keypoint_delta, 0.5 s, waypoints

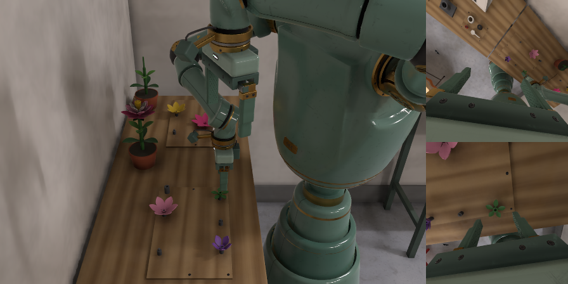R 33 779 956, 0 100 0, -5 0 100, 67. L 27 370 633, 0 100 0, -44 0 90, 110. Base. Camera 858, 0 56 83, 100 -1 0

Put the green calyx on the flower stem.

R497510501501500504501500495 L500500500 B500500500
